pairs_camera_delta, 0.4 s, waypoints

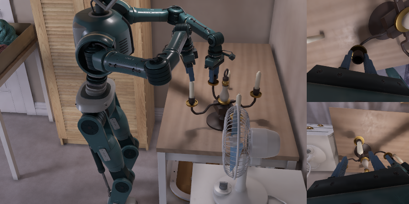R 161 -121 1705, 20 81 55, -14 -53 83, 64. L 300 -119 1939, 3 84 54, -60 45 -66, 34. Base. Camera 1940, -3 -84 -54

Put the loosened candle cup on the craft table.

R: position x=+0 y=+0 z=+0 rotation rx=+0.0 ry=-0.1 rz=+0.0 | L: position x=+0 y=-3 z=-2 rotation rx=+0.0 ry=-0.1 rz=+0.0 grip=-8 | base forward=+0 left=+0 turn_left=+0.0
